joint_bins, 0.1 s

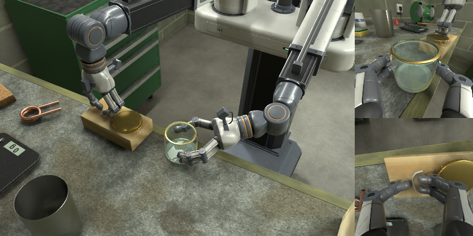R joints 6 95 235 0 -94 -96, 701 -238 50, 0 0 -100, 0 100 0, 13, tips 0 -16 130, 12 14 131, -12 14 131. L joints 2 72 77 89 -50 -13, 678 2 38, 63 -75 -21, -76 -64 0, 76, tips 0 48 145, 12 -46 146, -12 -45 146. Torso joints 703. Camera 1131 292 645, -60 -40 -69, -54 84 -1

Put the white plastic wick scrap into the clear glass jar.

128 128 128 128 128 128 27 128 128 128 128 128 128 128 128 128 128 128 128 128 128 128 124 128 128 128 128 128 128 128 128 128 128
